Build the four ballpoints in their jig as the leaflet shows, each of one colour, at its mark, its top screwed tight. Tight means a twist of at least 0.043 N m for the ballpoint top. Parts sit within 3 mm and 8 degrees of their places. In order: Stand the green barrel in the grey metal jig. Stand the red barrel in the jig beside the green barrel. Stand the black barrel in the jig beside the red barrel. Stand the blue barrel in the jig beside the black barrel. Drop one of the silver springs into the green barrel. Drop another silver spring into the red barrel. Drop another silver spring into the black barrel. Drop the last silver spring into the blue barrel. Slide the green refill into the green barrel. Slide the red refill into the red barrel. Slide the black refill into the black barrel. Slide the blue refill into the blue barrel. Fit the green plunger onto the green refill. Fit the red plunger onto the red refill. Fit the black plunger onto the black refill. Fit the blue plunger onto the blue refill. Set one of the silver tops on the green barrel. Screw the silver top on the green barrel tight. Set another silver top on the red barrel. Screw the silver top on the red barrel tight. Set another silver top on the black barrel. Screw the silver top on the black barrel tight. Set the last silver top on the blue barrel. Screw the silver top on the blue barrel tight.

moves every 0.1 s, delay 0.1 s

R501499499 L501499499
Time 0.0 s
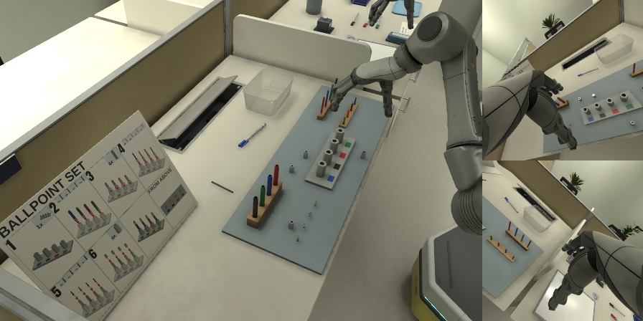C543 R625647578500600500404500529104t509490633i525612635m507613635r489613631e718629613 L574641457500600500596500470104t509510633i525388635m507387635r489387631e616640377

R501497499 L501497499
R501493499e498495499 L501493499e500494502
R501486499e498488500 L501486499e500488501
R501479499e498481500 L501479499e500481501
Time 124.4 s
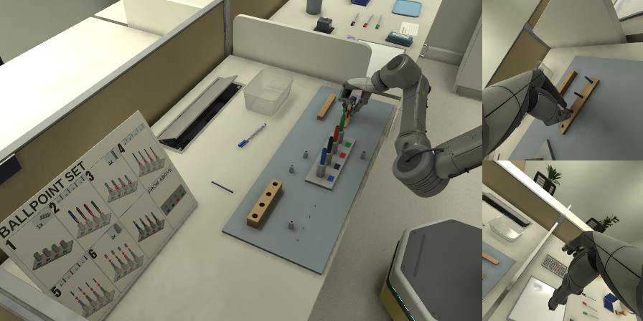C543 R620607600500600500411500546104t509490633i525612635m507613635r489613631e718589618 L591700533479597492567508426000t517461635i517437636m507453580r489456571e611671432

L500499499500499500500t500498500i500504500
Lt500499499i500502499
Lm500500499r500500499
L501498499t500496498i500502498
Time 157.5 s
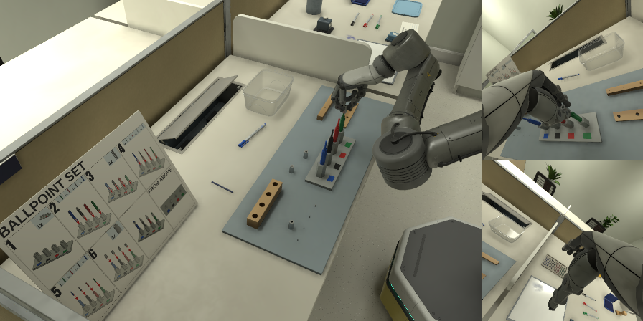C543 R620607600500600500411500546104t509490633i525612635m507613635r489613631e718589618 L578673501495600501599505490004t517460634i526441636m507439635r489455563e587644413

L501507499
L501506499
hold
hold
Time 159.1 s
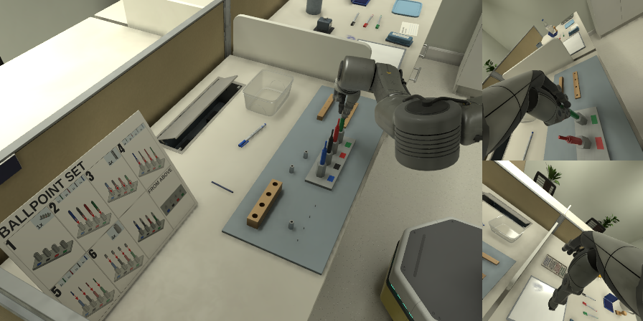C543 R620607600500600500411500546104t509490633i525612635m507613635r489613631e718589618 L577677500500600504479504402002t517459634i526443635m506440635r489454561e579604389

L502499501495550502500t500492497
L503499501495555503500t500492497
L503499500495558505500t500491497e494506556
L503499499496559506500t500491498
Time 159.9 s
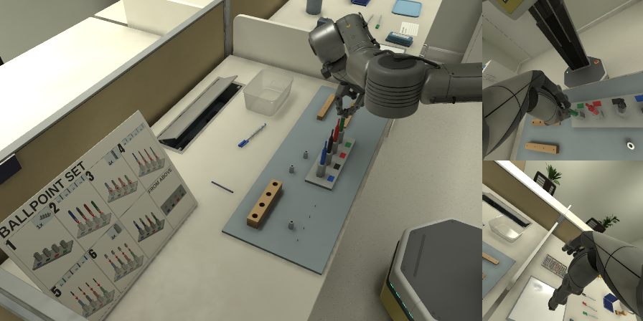C543 R620607600500600500411500546104t509490633i525612635m507613635r489613631e718589618 L577677500489599504402488516003t517460634i526443635m506439635r489454561e574604423

L499500498500559503500t500490497
L499500499500559502500t500490497e503493523
L500500499499547501500t500495498i499502499m500502499e502489517
L500499499499525501500t500499500i500501500m500501500
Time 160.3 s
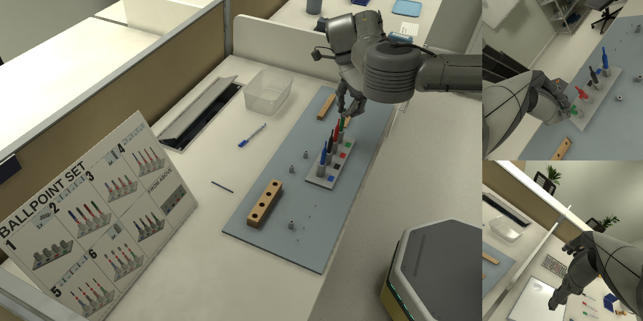C543 R620607600500600500411500546104t509490633i525612635m507613635r489613631e718589618 L577677500493599514446484583003t517460635i526443635m506440635r489454561e575602433

L500500499499495501500t500501500i500499500m500499500
L501500499500466501500
L501500499500447500500t500501500i500499500m500498500e499505489
L501499499500441500500i500498500
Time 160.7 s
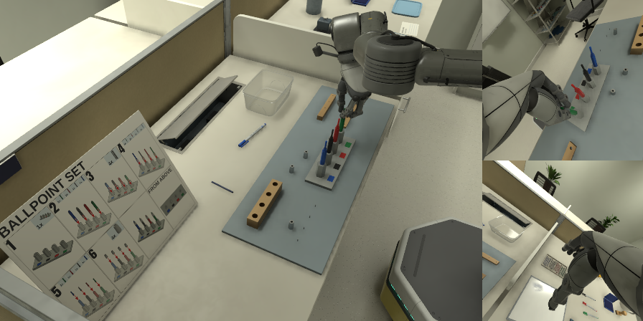C543 R620607600500600500411500546104t509490633i525612635m507613635r489613631e718589618 L577677500492599513447484583006t516462635i526443635m506438635r489454561e575601434

L501499499500439500500t499504500i500494500m500495500r500500501e497501477
L502500499501440500500t499506500i500490500m500492500r500502505
L501498499501440500500m500494500r500503507
L500498499501440499500t500502499m501498500r500502507e499497463
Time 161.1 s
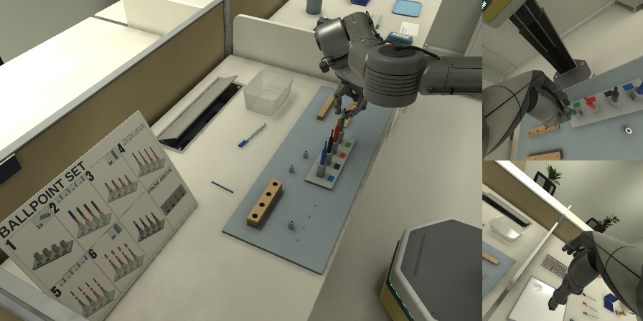C543 R620608600500600500411500546104t509490633i525612635m507613635r489613631e718590618 L577678500484599503405484526012t516465635i526438635m506435635r489454562e574601424

L500499499501439499500i499498500r500501505
L500499500502439500500r500500503
L500498500502441500500
L501498499502443500500
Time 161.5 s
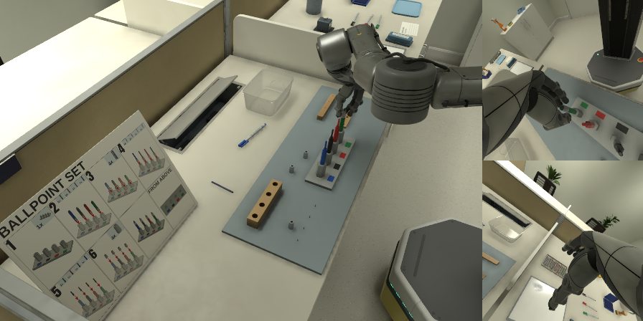C543 R620607600500600500411500546104t509490633i525612635m507613635r489613631e718590618 L577678500488599488424483437021t516468634i525431635m507431635r489457570e574599409

Re497500500 L501499499502445500500e505507473
L502500499502445501500e506525476
L501500499501443501500
L500500500501441501500
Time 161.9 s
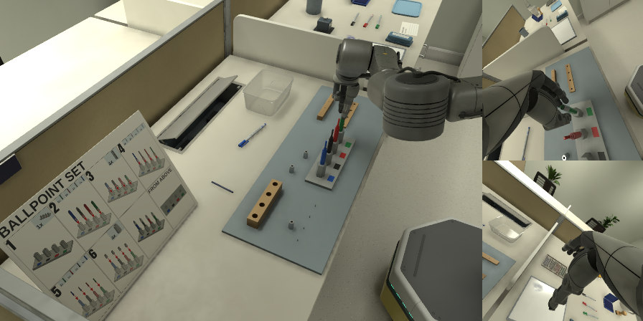C543 R620607600500600500411500546104t509490633i525612635m507613635r489613631e718590618 L577677500499599483492483402021t516468634i525431635m507431635r489457571e576601398

L500499501501440501500
L501499500501440501500r500500501
L500499499500440502500
L500499499500440502500e499520535
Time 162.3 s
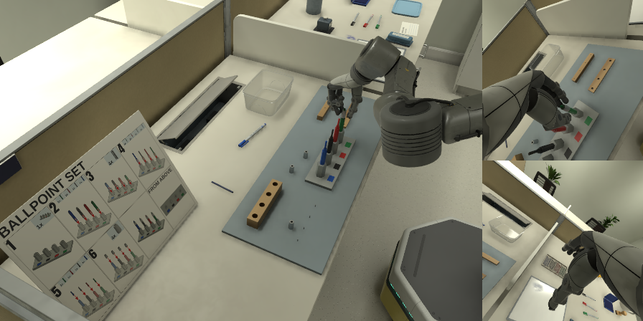C543 R620607600500600500411500546104t509490633i525612635m507613635r489613631e718590618 L578677500511599487560483422021t516468634i525431635m507431635r489457571e578614399

L500499499499447502500t500499500i500501500m500502500e497509536
L500498499499468501500t500497500i500503500m500504500
L501499499499488501500m500504500
L501499499499497501500t500497500i500503500m500504500
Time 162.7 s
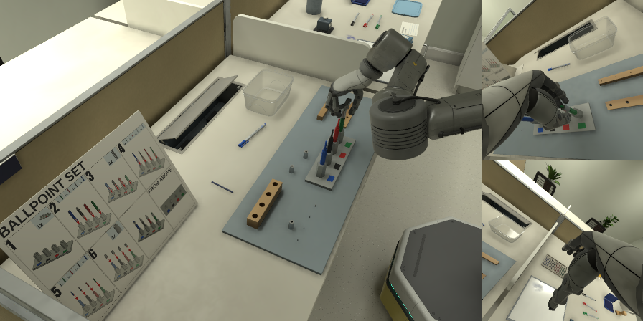C543 R620608600500600500411500546104t509490633i525612635m507613635r489613631e718590618 L578677500516599499598484489018t516467634i525432635m507433635r489457572e577619410

Lt500497500i500503500m500504500
Li500504500m500504500
L500499499t500497500i500504500m500505500
Lt500497500i500504500m500505500
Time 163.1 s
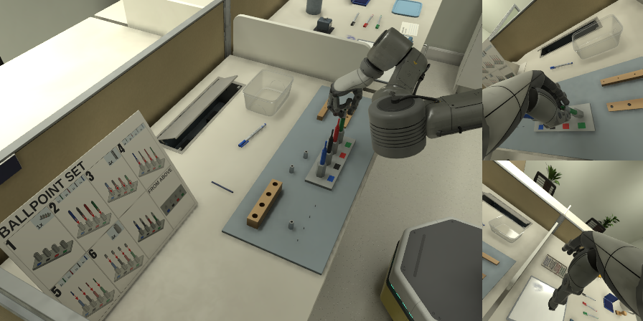C543 R620607600500600500411500546104t509490633i525612635m507613635r489613631e718590618 L578677500515599498598484491011t516463634i525436635m507437635r489457572e577620411

Lt500501500i500504500m499500500
Lt500499500i500500499m500501500
Lt501494498i499501499m500503498r500500498
L501499499501506500500t501493498r500500497
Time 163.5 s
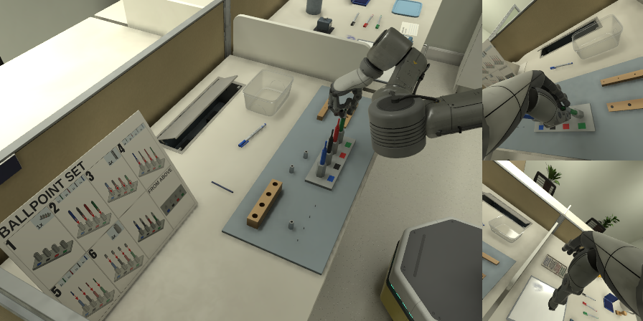C543 R620607600500600500411500546104t509490633i525612635m507613635r489613631e718590618 L578677501515599498598485491008t516464634i526439635m507440635r489457572e577620411

L501500499501528500500t500496499i500501500m500502499r500500497
L501500499500549500500t500496499i500502499r500500497e500483470
L501499499500558500500t500495499i500503499m500502499r500500497
L501499499501560499500t500494498i499504499m500503499r500500497
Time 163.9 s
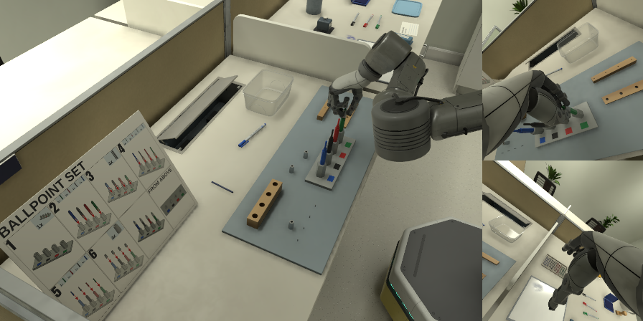C543 R620607600500600500411500546104t509490633i525612635m507613635r489613631e718590618 L578677500514599492589484458006t517461634i526438635m507441635r489457568e577616405

L502499499501561499500t500493498r500499497e500473479
L502499499501560499500t500492498i499505499r500499497
L501499499501558499500t500493498i499505498m499504498r500499497
L501499498501556499500t500492498i499506498r500499497
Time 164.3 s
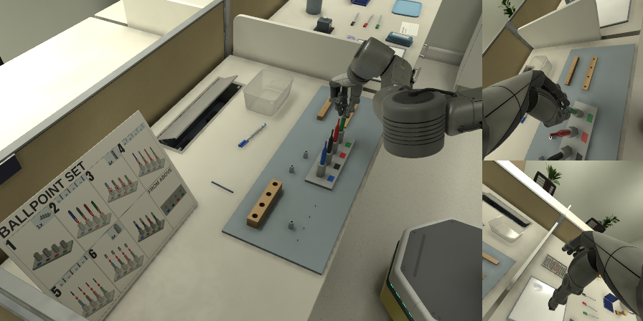C543 R620607600500600500411500546104t509490633i525612635m507613635r489613631e718589618 L578677500505599484537483408005t517461634i525438635m507441635r489456564e577605397

L501499498501555499500t500492497
L501499498500555498500t500492497m500503499r500499498
L501499499500556498500t500492497r500499499
L502499499500558499500t500492498i499506498
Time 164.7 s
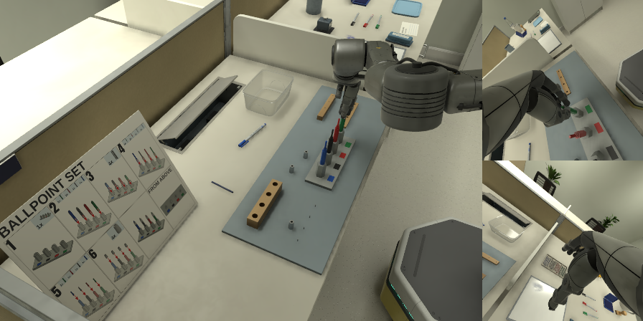C543 R620607600500600500411500546104t509490633i525612635m507613635r489613631e718589618 L577677500491599486452483414004t517460633i526438635m506442634r489454561e575596403

L502499498499561499500t500492498r500499500
L502499498499561499500t500492498
L501499498499561499500t500492498e500506544
Re498502500 L501499498499561500500t500492498i498506498
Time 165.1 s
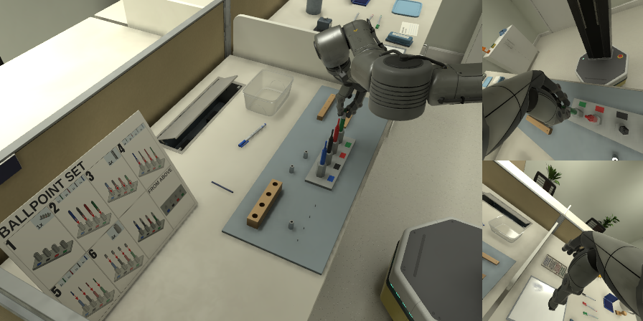C543 R620607600500600500411500546104t509490633i525612635m507613635r489613631e718589618 L577677500485599497404484478003t517460634i526439635m506442635r489453560e574601417

L500499498499561501500t500492497
L500499498499560501500t500492497
L500500498498560501500t500492497e504500529
L500499499498559501500t500493498m500502500
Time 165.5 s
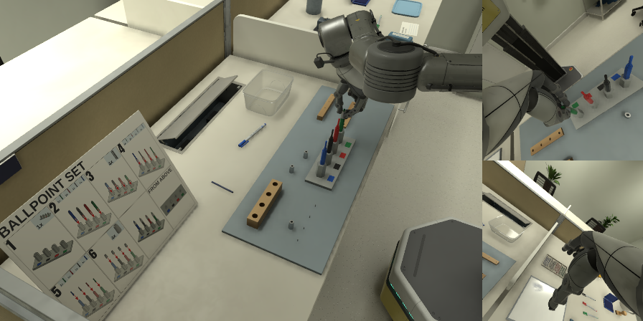C543 R620607600500600500411500546104t509490633i525612635m507613635r489613631e718589618 L577677500488599511420484558003t517460634i525439635m506443634r489453560e575601430

L500499499499542501500t500497499i500502499m500501500
Lt500501500i500499500m500499500
L501499498499486501500
L501499499500459500500i500499500m500499500e499502495
